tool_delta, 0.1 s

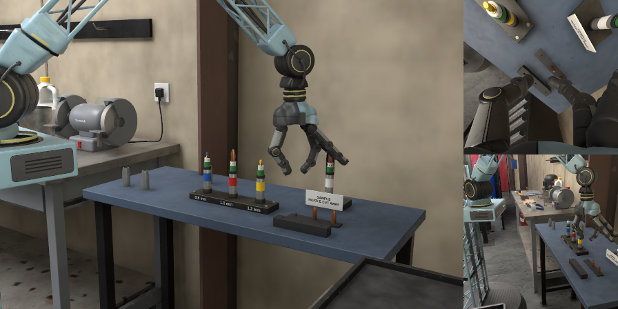R 173 298 1277, 5 100 1, 98 -5 19, 24, tips 0 -25 176, 30 125 157, 0 23 178, -30 123 159. Camera 449, 0 20 98, 100 0 0

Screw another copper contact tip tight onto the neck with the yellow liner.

R485530522499500500499t500500500i500499501m500500500r500502498
